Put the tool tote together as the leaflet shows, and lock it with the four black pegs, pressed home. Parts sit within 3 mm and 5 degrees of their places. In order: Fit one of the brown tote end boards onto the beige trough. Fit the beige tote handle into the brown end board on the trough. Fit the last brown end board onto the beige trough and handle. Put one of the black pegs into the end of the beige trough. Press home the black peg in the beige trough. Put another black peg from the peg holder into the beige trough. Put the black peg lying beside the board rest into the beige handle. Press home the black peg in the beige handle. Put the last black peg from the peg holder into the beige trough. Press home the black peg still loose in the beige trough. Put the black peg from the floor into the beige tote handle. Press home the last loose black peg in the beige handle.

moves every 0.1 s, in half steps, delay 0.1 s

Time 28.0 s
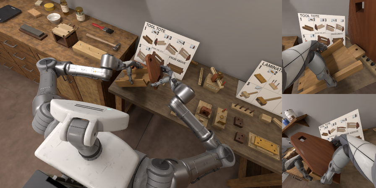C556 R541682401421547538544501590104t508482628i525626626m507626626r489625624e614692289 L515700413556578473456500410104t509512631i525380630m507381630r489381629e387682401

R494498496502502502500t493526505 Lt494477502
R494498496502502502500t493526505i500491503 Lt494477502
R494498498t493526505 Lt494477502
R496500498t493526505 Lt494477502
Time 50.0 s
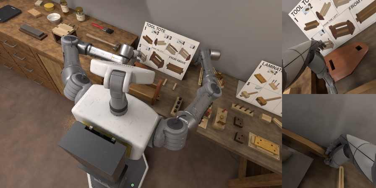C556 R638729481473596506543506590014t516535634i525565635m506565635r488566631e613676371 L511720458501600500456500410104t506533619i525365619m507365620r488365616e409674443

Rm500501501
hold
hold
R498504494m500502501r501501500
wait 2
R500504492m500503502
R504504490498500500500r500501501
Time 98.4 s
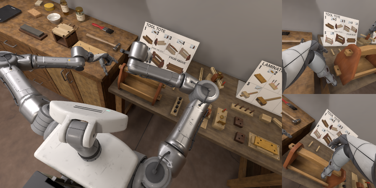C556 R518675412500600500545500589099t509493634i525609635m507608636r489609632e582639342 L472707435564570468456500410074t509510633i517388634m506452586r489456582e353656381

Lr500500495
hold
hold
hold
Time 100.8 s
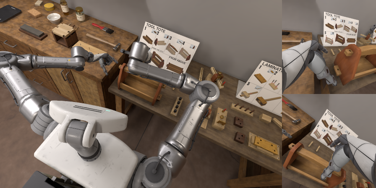C556 R519675411499600501545500589071t509491633i516610635m506547580r489543572e584640341 L472708434564570468456500410071t509509633i516390635m507453581r489457571e354656381

R583496456512498522500t502510500i500490500 L518502488t502489500i500510500
R587498454512500524500t502510500i500490500e590534408 L516502488t502490500i500510500
R585498454512500524500t502510500i500490500 L514502490t502490500i500511500
R585500454512500524500t502510500i500490500 L514502492t502490500i500510500
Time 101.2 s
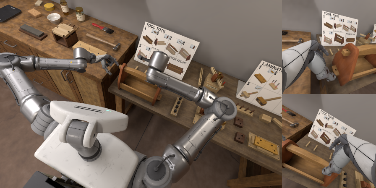C556 R535675403483598509545500589050t511505634i516595635m506547580r489543572e603647324 L476708433564570468456500410049t511494634i516405635m507453581r489457571e355659383

R585504454512500524500t502510500i500490500 L516502490t502490500i500511500
R585516454513500526500t502510500i500489500 L518504490t502490500i500510500
R583532456513500528500t502509500i500489500 L518504488t502492500i500511500
R567556463513500528500t501507500i500490500 L518504488t501493501i500505500
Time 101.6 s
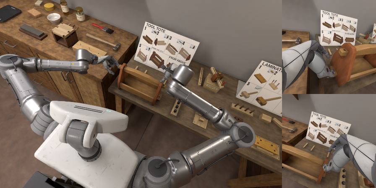C556 R553676394465592518545499589030t513517634i517581635m506547580r489543572e618656298 L479709432564570468456500410029t513481634i516419636m507453581r489457571e356663384

R549574473513500528500t501507500i500495500 L518504488t501493501i500506500
R528586485513500526500t500498500e505572426 L516504490t499500500i500505499m500500499
R514594494512500524500t500506499i501491498m500500499r500500499e497576446 L512504492t500490497i501516496m500500497r500500498
R502596498512500522500t500500501i499499500m500501500r501500500 L508502494t501497500i500501500m499500500r499500500
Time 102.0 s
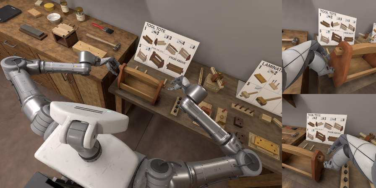C556 R563688389449582526545500589018t514525634i517573636m506547580r489543572e623670276 L482710430564570468456500410018t515473635i517426636m507453581r489457571e358667385

R492592500512500518500t500504500i499501500 L506502494t500493499i500503500m499500500r500500499
R478570508508502514500i499500500 L506500494t499503501i499493502m500500502r500500501
R464544515504502508500t501512497i502489497m500500498r500500498 L504500494t499502501
R466524515t500501500i500501500m500499500r499500500 L504502496
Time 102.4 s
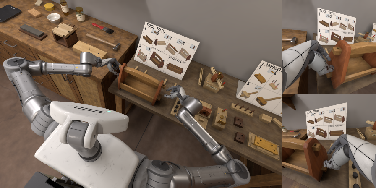C556 R562709390436570532545499590015t515528634i516571635m507547580r490543571e620688270 L485711429564570468456500410010t516468634i517432635m506453580r489457571e359669386

R476512510t500502500i500500501 L504502496
R484502504t499496502i498506502m500500501 L506498494
R488498502t500498501i499503501 L510498490
R492498502 L508498492
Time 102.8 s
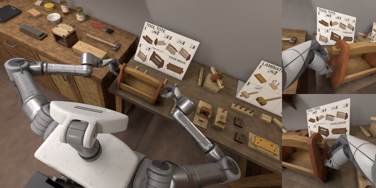C556 R556713392436569533545499589010t515531634i517569635m507547580r489543571e617694274 L486712428564570468456500410014t515471635i516429636m507453581r489457571e360671386

R494498502i500501500 L506498496
R494498500 L506498496t500499499
R492498500i500502500 L506498494
R492498502
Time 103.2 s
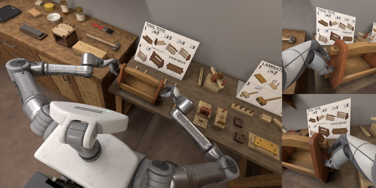C556 R555713393436570533545499589013t515530634i516570635m507547580r489543571e616695275 L487712428564570468456500410014t515471635i516429635m507453581r489457571e360671386

Ri500503500 Lt500500499i500497500
R500492496t499497499i500506500 L498492498t500502500i501495500
R512486492i500507500 L486486504
R530478485 L466474513i500496500
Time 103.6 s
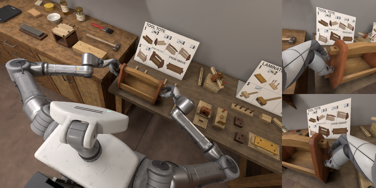C556 R555713393436570533545500589013t515529634i516571635m507547580r489543571e617694275 L487712427564570468456500410015t515471634i516429635m507453581r489457571e360671386

R544470477t500499500i500500501 L452460519i499500500
R554468475500502498500i500498500e523442462 L460432517500498502500e482420488
R556472479498502498500i500498500 L476410510500496502500e488424490
R560476481496504496500 L490400502500494504500i500501500e494436492
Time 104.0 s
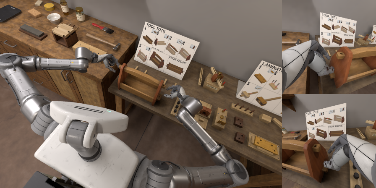C556 R564707389437570533546499589019t515526634i516576636m507547580r489543571e621685268 L478702432565570469456500410018t515473634i516424635m507453581r489457571e355658383

R562478483496506494500 L504398494500492504500
R562478485496506494500 L522404482502490504500
R560478485496506494500 L541416471502490504500
R560478483496506494500 L561442457500488504500
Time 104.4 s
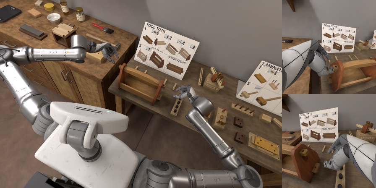C556 R578702386440573534549500587019t515526634i517575635m507547580r489543571e623674262 L479681431565571473462499407018t515473634i516425635m507453581r489457571e355647382

R562478483498506494500 L577466447500488504500
R562480485498504494500 L585486444502488504500
R562480485496504494500 L587494442502488502500
R560480485496506494500 L585498442500488502500e597530562
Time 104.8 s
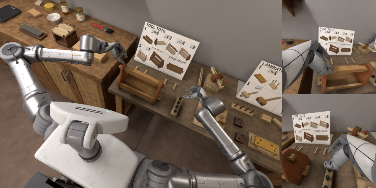C556 R590699383444575534552499585019t515526634i517575635m507547580r489543571e624665256 L492672422564573478470498405018t515473634i516425635m507453581r489457571e367651393

R558478483496506494500 L583498440500488504500e611522560
R558478483496506494500 L583498440502490504500e619514554
R560478485496506494500 L583498442502490504500
R558478485496506494500 L585498442500488504500
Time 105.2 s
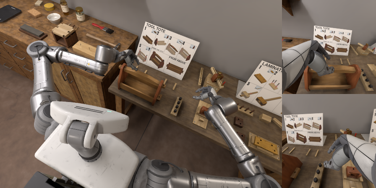C556 R606694380449579534556500583019t515526634i517575635m507547580r489543571e624657252 L514672409564575486480498402018t515473634i516425635m507453581r489457571e390656405

R558478485496506494500 L585500442500488504500
R552478487498506494500 L585500442502488504500e640492515
R542482487498504496500 L583498442502488504500
R522488490 L581496442500488504500
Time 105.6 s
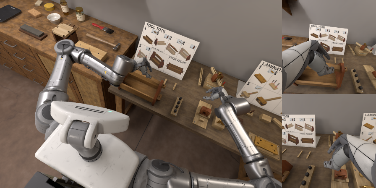C556 R619690377454582534559499581019t515526634i517575635m507547580r489543571e624652249 L533673396563577492489498401018t515473634i516425635m507453581r489457571e420656411

R506496498500502498500 L583498442500488504500e630482485
L583498444502488504500
L581498442502488502500
L581498442500488502500
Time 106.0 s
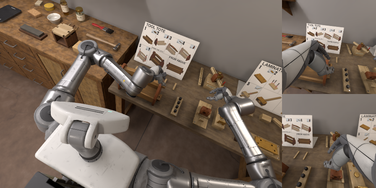C556 R623689376455582535560499580019t515526634i517575635m507547580r489543571e624651249 L552673384560580498499498400018t515473634i516425635m507453581r489457571e450652408

R494496498 L581504442500488504500e611482448
L575522445502488504500
L567542449502488502500e587506446
L549566465500490502500e561500457
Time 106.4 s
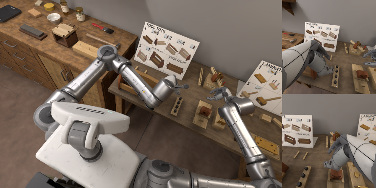C556 R622689376455582535560499580019t515526634i517575635m507547580r489543571e624651249 L569674373558581503507499400018t515473634i516425635m507453581r489457571e475650397

Re502500506 L528586481500492502500e535516471
L508594492500494500500e522542486
L498598498500496500500e512556490
L496598502500496500500
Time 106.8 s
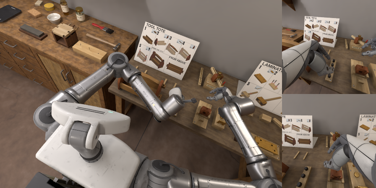C556 R622689376455582535560499580019t515526634i517575635m507547580r489543571e624651249 L579693367556583508515500401018t515473634i516425635m507453581r489457571e484654390

L496592500500496500500
L496576498500496502500
L496554498
L496526500500498500500
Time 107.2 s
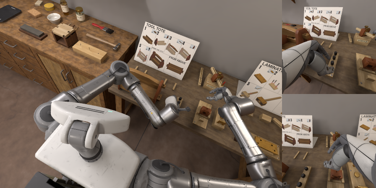C556 R622689376455582535560499580019t515526634i517575635m507547580r489543571e624650249 L579713367555583510518500402018t515473634i516425635m507453581r489457571e485667388

hold
hold
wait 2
L496498500
R496498500 L494498502
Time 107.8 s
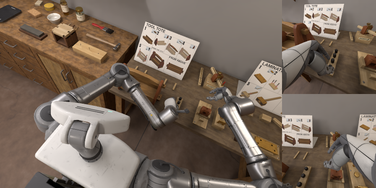C556 R622689376455582535560499580019t515526634i517575635m507547580r489543571e624650249 L579717367554583510519500402018t515473634i516425635m507453581r489457571e485669387

R494498502 L494498502
hold
L496498500
hold
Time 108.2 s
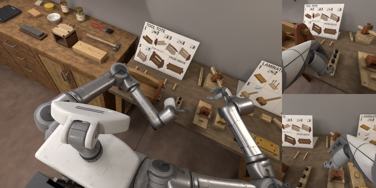C556 R622689376455582535560499580019t515526634i517575635m507547580r489543571e624651249 L578717367554583510519500402018t515473634i516425635m507453581r489457571e485669388

hold
L496508498
L496526496
L496532496502500498500
L496528498
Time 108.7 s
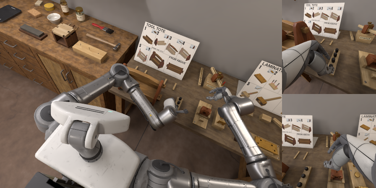C556 R622689376455582535560499580019t515526634i517575635m507547580r489543571e624651249 L578719367554583510519500402018t515473634i516425635m507453581r489457571e485671388

L496522498t501497500i500504500
L496518498t501493500i500507500
L496508498t501490500i500510500
Lt500499500i500502500
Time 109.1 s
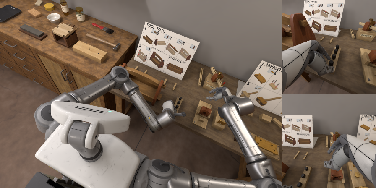C556 R622689376455582535560499580019t515526634i517575635m507547580r489543571e624651249 L578725367555583511519500402013t515470634i516429636m507453581r489457571e484675387

Lt500495499i501506499m500500498r500500499
L498498500t501490497i502510497m500500496r500500497
Lt501488497i502512497r500500497
Lt500490497m500500497r500500497
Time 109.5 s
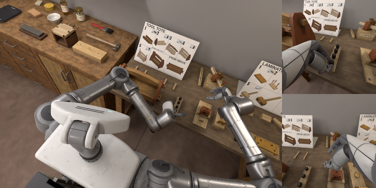C556 R622689376455582535560499580019t515526634i517575635m507547580r489543571e624651249 L577725367555583511519500402005t516465634i517435635m507453579r489457571e484675387

L496492498t500491498m500500497r500500497
L496482498t501490498m500500497r500500497
L498476500t501490497m500500497r500500497
L498474500t501490497m500500497r500499497e504482502
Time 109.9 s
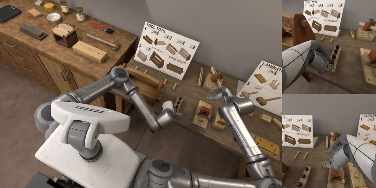C556 R622689376455582535560499580019t515526634i517575635m507547580r489543571e624651249 L577724367555583511519500402003t516464634i518436635m507453574r489457566e484674387

L498466500e504474504
L498452498t501491497m500500497r500499497
L498430498500502500500
L496414500500504500500t501491497m500500497r500499498e500454508
